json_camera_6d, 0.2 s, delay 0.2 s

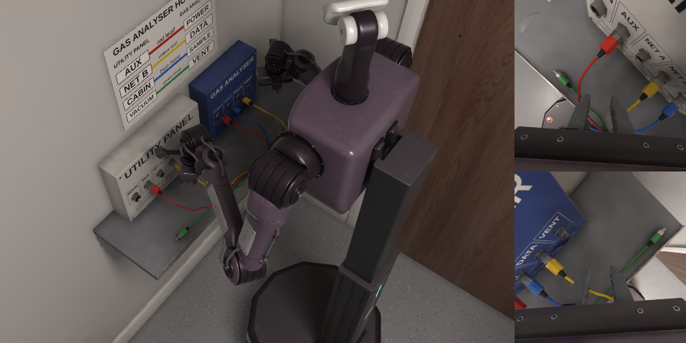R 49 -271 1892, -7 37 93, 98 -15 13, 28. L -214 31 1671, -25 56 79, -6 -82 57, 28. Base. Camera 1531, 1 -58 -81
{"right": {"position": [0.049, -0.271, 1.892], "rotation": [-0.192, -0.916, 0.353, 0.979, -0.154, 0.132], "gripper": 0.028}, "left": {"position": [-0.214, 0.031, 1.671], "rotation": [-0.968, -0.093, -0.235, -0.058, -0.821, 0.568], "gripper": 0.028}, "base": [0.000, 0.000, 0.000]}

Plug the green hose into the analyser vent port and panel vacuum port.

{"right": {"position": [0.078, -0.281, 1.910], "rotation": [0.039, -0.929, 0.368, 0.999, 0.039, -0.005], "gripper": 0.024}, "left": {"position": [-0.225, 0.064, 1.653], "rotation": [-0.929, 0.098, -0.356, -0.287, -0.798, 0.530], "gripper": 0.024}, "base": [0.000, 0.000, 0.000]}
